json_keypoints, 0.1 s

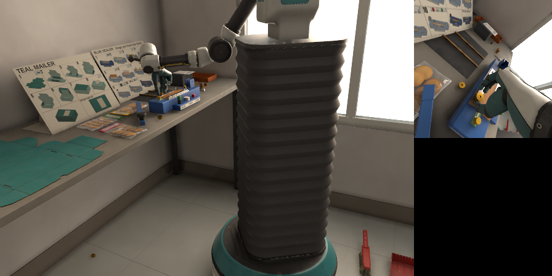R 453 -383 866, 0 -1 -100, -46 -89 1, 31, tips 15 24 124, 24 70 125, 7 70 126, -10 40 66, -21 39 59. Base. Camera 395 1231 1277, -9 -92 -38, -99 11 -5
{"arm": {"points": [453.2, -382.6, 986.5, 464.9, -360.8, 866.3, 441.5, -405.9, 866.6], "thumb": [15.4, 23.7, 124.4], "index": [23.5, 69.6, 125.1], "middle": [6.5, 69.6, 125.5], "ring": [-9.9, 40.4, 66.1], "little": [-21.2, 39.0, 59.5]}, "base": [0.0, 0.0, 0.000]}

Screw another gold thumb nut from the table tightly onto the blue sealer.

{"arm": {"points": [452.0, -382.6, 985.7, 463.6, -360.7, 865.6, 440.3, -405.8, 865.8], "thumb": [15.3, 24.0, 124.4], "index": [23.5, 69.6, 125.0], "middle": [6.5, 69.8, 125.6], "ring": [-10.0, 40.5, 66.2], "little": [-20.9, 38.9, 59.5]}, "base": [0.0, -0.1, 0.000]}
